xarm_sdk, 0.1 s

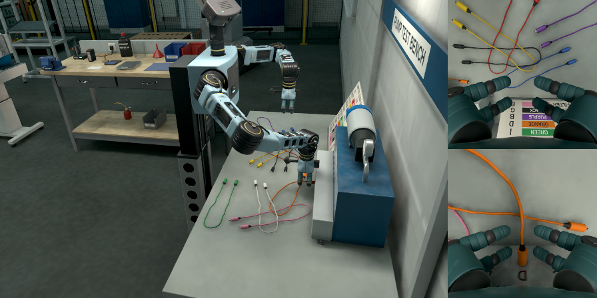R 457 -204 27, 0 0 -100, 1 100 0, 30, tips 19 -23 109, 19 23 109, -19 23 109, -19 -23 109. L 348 148 195, 0 0 -100, 0 100 0, 29, tips 19 23 109, 19 -23 110, -19 -23 110, -19 23 110. Base. Camera 482 -1443 917, -25 83 -50, 97 25 -6
right.set_servo_cartesian([456.9, -204.5, 27.0, -179.9, 0.2, 179.7])
right.set_gripper_position(226)
right.move_thumb(18.6, -22.9, 109.3)
right.move_index(18.6, 22.9, 109.1)
right.move_middle(-18.6, 23.5, 109.2)
right.move_ring(-18.6, -23.2, 109.3)
left.set_servo_cartesian([348.2, 148.3, 195.3, -179.8, -0.1, -179.9])
left.set_gripper_position(223)
left.move_thumb(18.6, 22.6, 109.2)
left.move_index(18.6, -22.9, 109.6)
left.move_middle(-18.6, -22.9, 109.6)
left.move_ring(-18.6, 22.9, 109.6)
base.move(0.0, 0.0, 0.0)

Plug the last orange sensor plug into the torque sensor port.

right.set_servo_cartesian([455.1, -204.6, 32.4, -179.9, 0.2, 179.7])
right.set_gripper_position(230)
right.move_thumb(18.6, -23.0, 109.4)
right.move_index(18.6, 23.4, 109.1)
right.move_middle(-18.6, 22.7, 109.5)
right.move_ring(-18.6, -23.1, 109.1)
left.set_servo_cartesian([348.3, 148.2, 195.3, -179.9, 0.0, -179.9])
left.set_gripper_position(224)
left.move_thumb(18.6, 23.2, 108.7)
left.move_index(18.6, -22.8, 109.7)
left.move_middle(-18.6, -22.8, 109.7)
base.move(0.2, -0.1, 0.0)
